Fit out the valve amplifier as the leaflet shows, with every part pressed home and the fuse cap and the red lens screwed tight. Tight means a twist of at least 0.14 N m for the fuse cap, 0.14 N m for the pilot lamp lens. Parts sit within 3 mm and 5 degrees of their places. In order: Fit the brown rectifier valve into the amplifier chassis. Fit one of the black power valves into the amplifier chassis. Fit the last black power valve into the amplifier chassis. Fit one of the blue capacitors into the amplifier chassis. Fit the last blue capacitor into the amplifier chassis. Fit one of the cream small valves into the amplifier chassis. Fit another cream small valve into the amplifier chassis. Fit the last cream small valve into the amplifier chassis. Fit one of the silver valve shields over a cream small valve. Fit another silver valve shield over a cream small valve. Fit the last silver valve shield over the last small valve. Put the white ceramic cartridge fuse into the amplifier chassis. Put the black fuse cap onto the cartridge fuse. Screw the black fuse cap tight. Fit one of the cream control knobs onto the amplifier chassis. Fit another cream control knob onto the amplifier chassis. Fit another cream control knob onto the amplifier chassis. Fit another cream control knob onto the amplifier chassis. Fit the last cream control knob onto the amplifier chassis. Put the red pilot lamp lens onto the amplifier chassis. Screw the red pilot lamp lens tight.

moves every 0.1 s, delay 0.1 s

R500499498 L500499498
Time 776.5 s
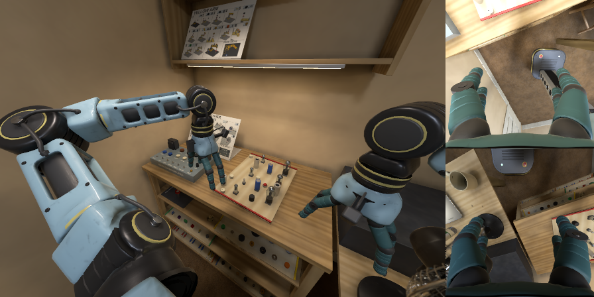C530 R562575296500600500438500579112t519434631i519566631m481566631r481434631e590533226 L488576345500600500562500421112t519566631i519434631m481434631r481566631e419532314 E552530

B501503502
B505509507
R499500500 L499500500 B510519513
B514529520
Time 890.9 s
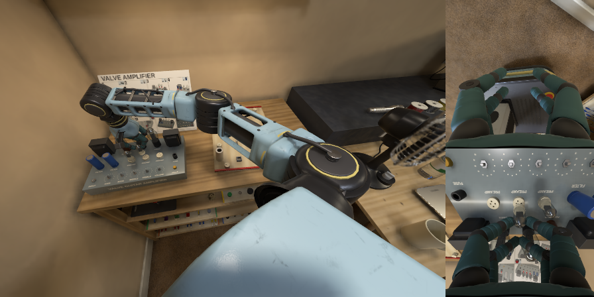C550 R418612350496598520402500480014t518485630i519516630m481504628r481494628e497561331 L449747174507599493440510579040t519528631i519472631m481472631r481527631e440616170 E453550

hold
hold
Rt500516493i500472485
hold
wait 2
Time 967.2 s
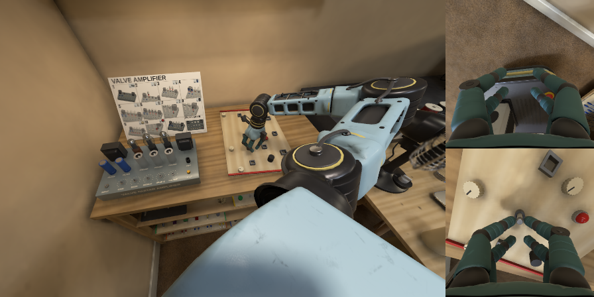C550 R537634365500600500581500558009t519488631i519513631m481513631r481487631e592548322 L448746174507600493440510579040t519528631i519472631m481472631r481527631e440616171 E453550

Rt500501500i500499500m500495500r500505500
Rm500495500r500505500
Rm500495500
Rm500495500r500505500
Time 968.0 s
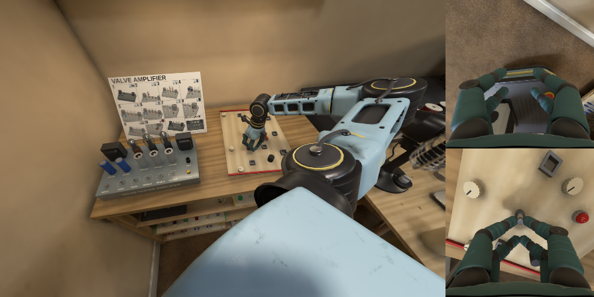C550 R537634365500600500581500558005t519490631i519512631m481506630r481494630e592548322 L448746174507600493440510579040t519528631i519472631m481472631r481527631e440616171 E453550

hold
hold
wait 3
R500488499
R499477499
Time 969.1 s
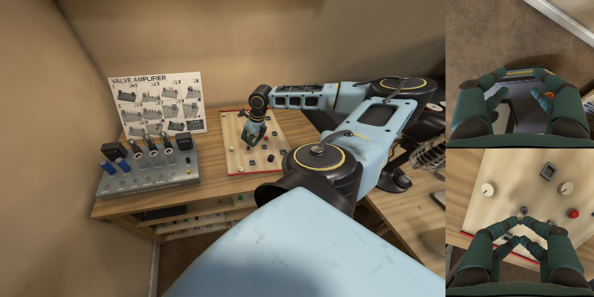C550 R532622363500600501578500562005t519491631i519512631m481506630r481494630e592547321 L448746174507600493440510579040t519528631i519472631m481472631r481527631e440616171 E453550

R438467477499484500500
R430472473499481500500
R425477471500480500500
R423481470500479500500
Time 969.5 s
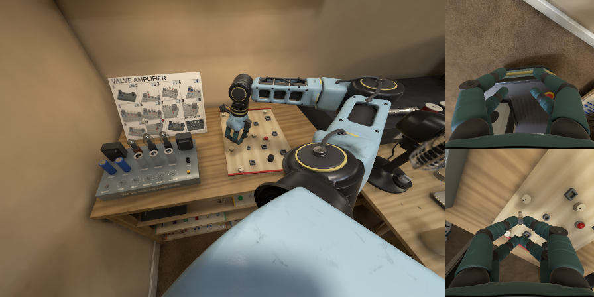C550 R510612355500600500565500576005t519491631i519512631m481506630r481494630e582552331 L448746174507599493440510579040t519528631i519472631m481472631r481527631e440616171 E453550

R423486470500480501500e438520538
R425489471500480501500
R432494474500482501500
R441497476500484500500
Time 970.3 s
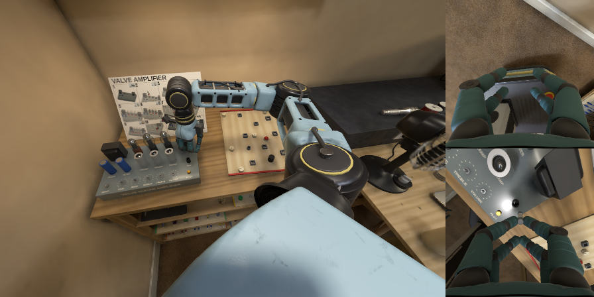C550 R472609341500600500534500594005t519491631i519512631m481506630r481494630e548562346 L449747174507599493440510579040t519528631i519472631m481472631r481527631e440616170 E453550

R494516497
R498516499
R500511499
hold
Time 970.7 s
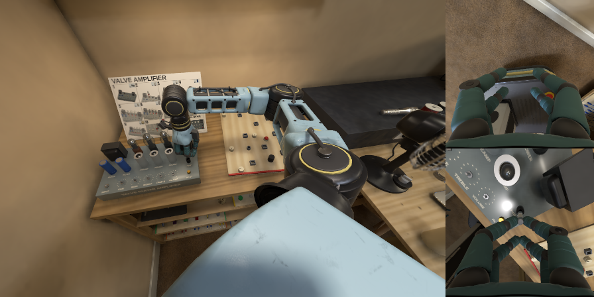C550 R470615340500600500532500595005t519491631i519512631m481506630r481494630e546564346 L449747174507599493440510579040t519528631i519472631m481472631r481527631e440616170 E453550

hold
R501500499
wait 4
R502500499
hold
hold
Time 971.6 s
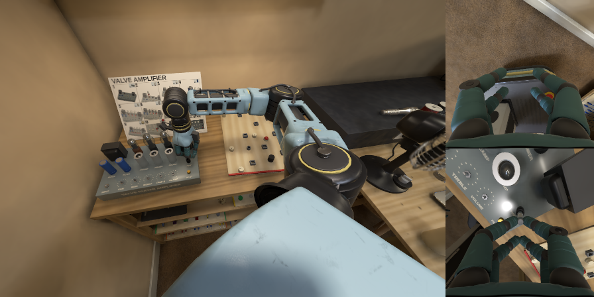C550 R470615340500600500532500595005t519491631i519512631m481506630r481494630e547564345 L449747174507599493440510579040t519528631i519472631m481472631r481527631e440616170 E453550

hold
hold
R501501499501500500500
R502503499
R502503499501500501500
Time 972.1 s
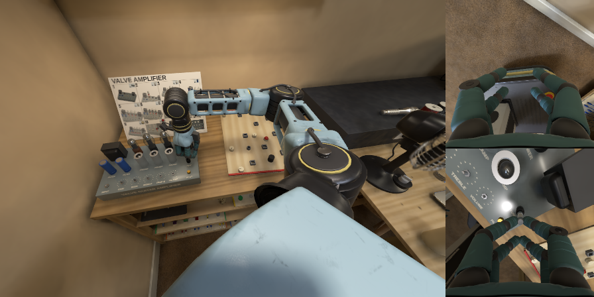C550 R470616340500600501532500595005t519491631i519512631m481506630r481494630e547564345 L449747174507599493440510579040t519528631i519472631m481472631r481527631e440616170 E453550

hold
R501500499
hold
hold
hold
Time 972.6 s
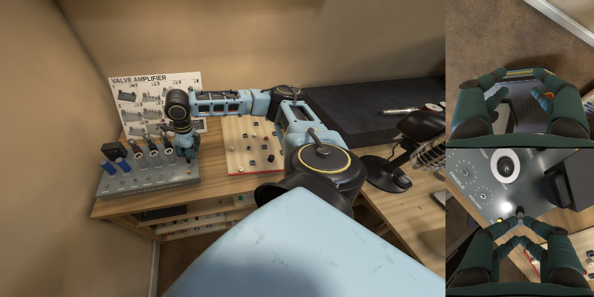C550 R471616340499600501532500595005t519491631i519512631m481506630r481494630e547565345 L449747174507599493440510579040t519528631i519472631m481472631r481527631e440616170 E453550

R500500499501500499500
R500501499
R500503500
R501504500
R501506500
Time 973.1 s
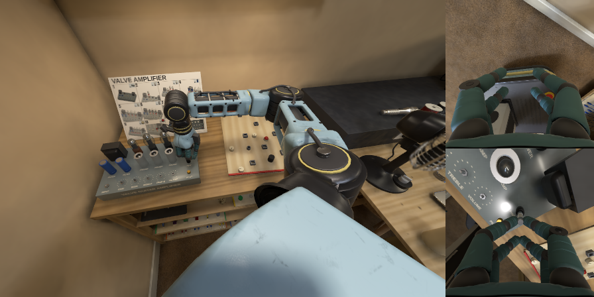C550 R470617340500600502532498595005t519491631i519512631m481506630r481494630e547565345 L449747174507599493440510579040t519528631i519472631m481472631r481527631e440616170 E453550

R501506499
R501507499
R501507499
R501507499
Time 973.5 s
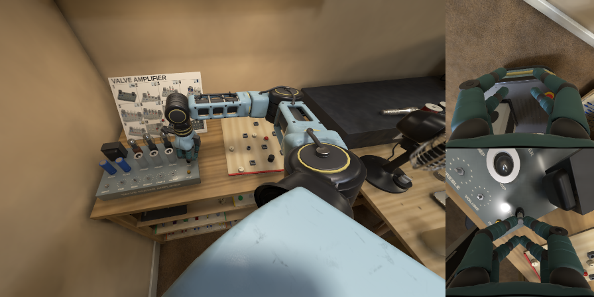C550 R471619340500600502532498595005t519491631i519512631m481506630r481494630e547566345 L449747174507599493440510579040t519528631i519472631m481472631r481527631e440616170 E453550

R501507499
R500507499
R500507499
R500506500
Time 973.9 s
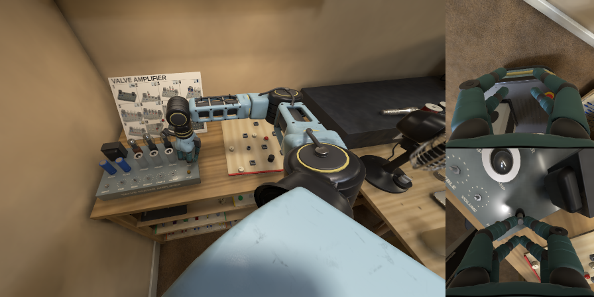C550 R470622340500600502532498595005t519491631i519512631m481506630r481494630e547567345 L449747174507599493440510579040t519528631i519472631m481472631r481527631e440616170 E453550

R501504499
R501502499
hold
hold
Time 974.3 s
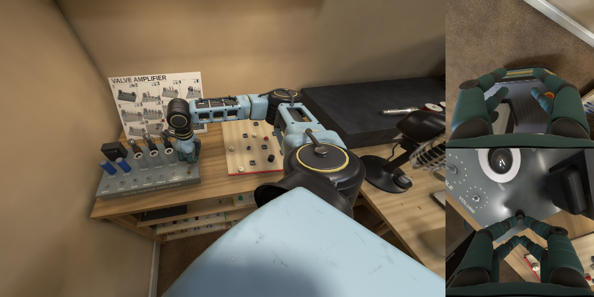C550 R471623340500600502532498595005t519491631i519512631m481506630r481494630e547567345 L449747174507599493440510579040t519528631i519472631m481472631r481527631e440616171 E453550

Rt500505498i500492497m500495498r500505498
Rt500502499i500497499m500498499r500502499
Rt500499500i500501500m500501500r500499500
Rt500497500i500503500m500503500r500497500
Rt500495500i500505500m500505500r500495500
Rt500493500i500507500m500508500r500492500
Ri500504500m500508501
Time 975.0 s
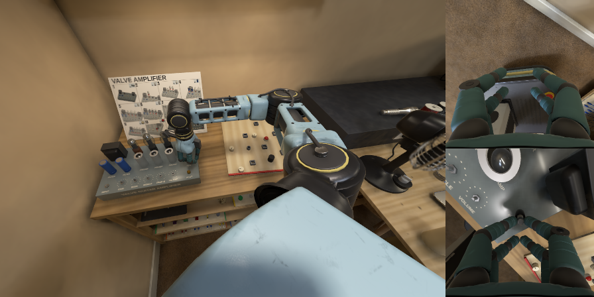C550 R471623340500600502532498595013t519487631i519516631m481509630r481490630e547567345 L449747174507599493440510579040t519528631i519472631m481472631r481527631e440616170 E453550

Rt500497500i500501500r500494501
Ri500498500
R500498499m500502500
Ri500499500
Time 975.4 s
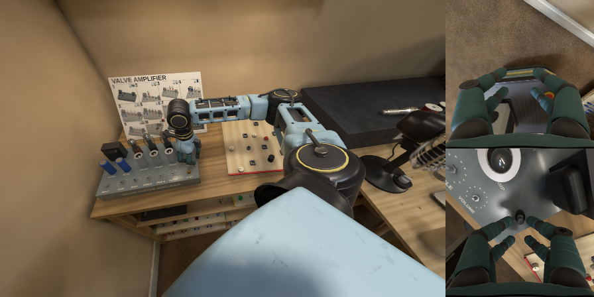C550 R471623340500600502532498595019t519483631i519517631m481516631r481484631e547567345 L449747174507599493440510579040t519528631i519472631m481472631r481527631e440616170 E453550

hold
R501499500
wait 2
R502492499t500491500i500509500m500510500r500490500
R504484499
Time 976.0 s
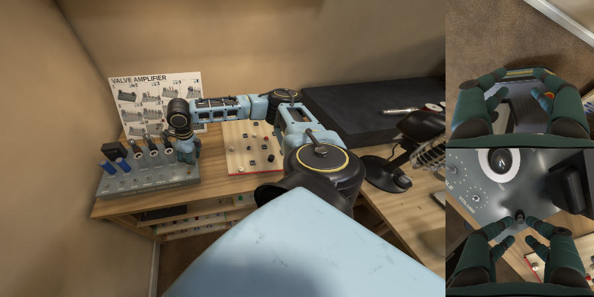C550 R471623340500600502532498595018t519483631i519517631m481517631r481483631e547567345 L449747174507599493440510579040t519528631i519472631m481472631r481527631e440616170 E453550

R514481500499501500500
R527483502499502499500e523487498
R545488504498503497500
R561491506498504496500i500501500
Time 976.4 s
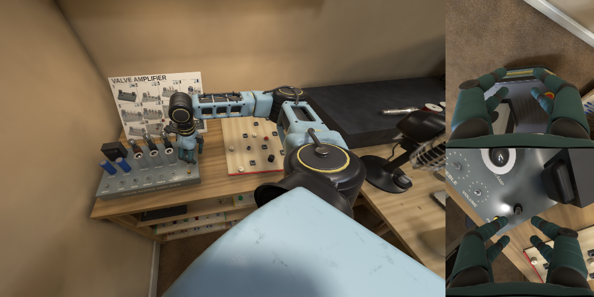C550 R476617341500600501533499594036t519474631i519526631m481526631r481474631e554563344 L449747174507599493440510579040t519528631i519472631m481472631r481527631e440616171 E453550

R574494507497505495500
R582496508497505495500
R586498508497505494500
R587500508497505494500
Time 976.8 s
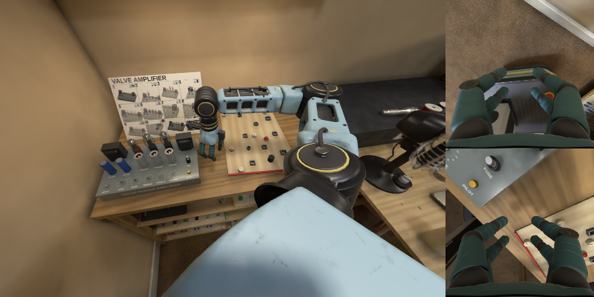C550 R499616343504600498538500592036t519474631i519526631m481527631r481473631e576556336 L449747174507600493440510579040t519528631i519472631m481472631r481527631e440616171 E453550

R586502507497506493500
R586504508497506493500e548474450
R585506507497506493500e540475449
R582508507497505494500e534480450
